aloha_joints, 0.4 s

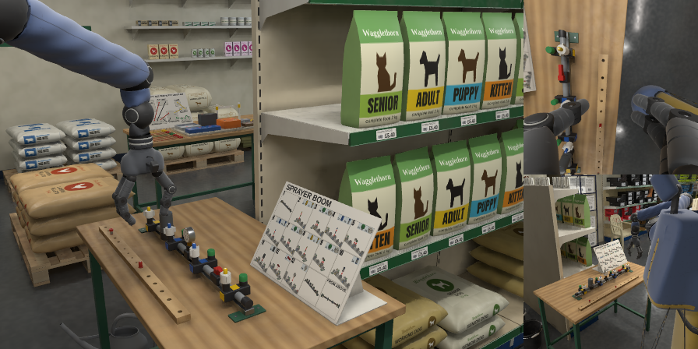R joints 68 131 -87 131 -70 2 -46, 153 -729 1134, 0 0 -100, -72 69 0, 72, tips 0 -48 176, 15 46 178, -15 47 178. Torso joints 902. Base. Camera -946 -1317 1584, 93 23 -28, 24 -97 -1
[1.180, 2.290, -1.513, 2.292, -1.227, 0.028, -0.794, 0.47, 0.000, -0.048, 0.176, 0.015, 0.046, 0.178, -0.015, 0.047, 0.178, 0.902, 0.000, 0.000, 0.000]

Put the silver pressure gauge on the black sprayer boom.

done
